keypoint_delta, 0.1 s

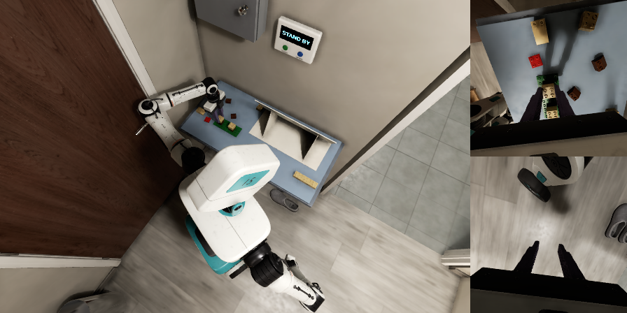R 258 1688 -13, 0 100 0, 43 0 91, 50. L -114 1205 758, 10 99 -7, 54 0 84, 31. Base. Camera 2128, -2 92 40, 100 2 0

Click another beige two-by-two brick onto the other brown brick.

L501502499483500475516500527 B500500500
